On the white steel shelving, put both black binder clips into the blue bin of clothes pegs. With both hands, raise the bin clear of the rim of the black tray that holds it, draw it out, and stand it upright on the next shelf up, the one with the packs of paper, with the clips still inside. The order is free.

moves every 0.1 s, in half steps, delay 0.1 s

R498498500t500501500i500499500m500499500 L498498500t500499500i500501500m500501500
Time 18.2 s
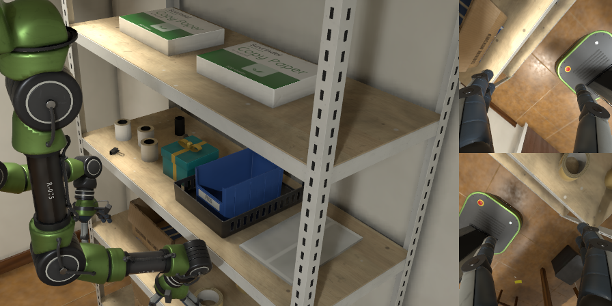C530 R472790524507599508598495483126t500425646i512574647m488574647e414702481 L402790611517598510474514405126t500575645i512426647m488426647e343701562

R504486502504504498500t500509500i500491500m500491500 L498494502500494500500t500491500i500509500m500509500
R512466507508508494500t500512500i500488500m500488500 L500486510502486498500t500488500i500512500m500512500
R523440513516514491500t500511499i500489499m500489499 L499476518504476496500t500489500i500511500m500511500
R533416520523518487500t500510499i500490499m500490499 L501466526504468496500t500489500i500511500m500511500
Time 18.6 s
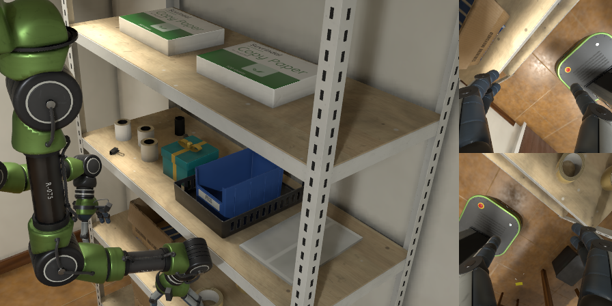C530 R474787525509599511598493480111t500435646i512563647m488563647e413702481 L402788612517598511478514403112t500565646i512436647m488436647e343701562

R541398524527522483500t500511500i500489500m500489500 L500460532504460496500t500489500i500511500m500511500
R545390526529524481500t500512500i500488500m500488500 L500456536504456494500t500489500i500511500m500511500
R549388528529526481500t500512500i500488500m500488500 L500454538506454494500t500489500i500511500m500511500
R551388531531526481500t500512500i500488500m500488500 L500454538506454494500t500489500i500511500m500511500
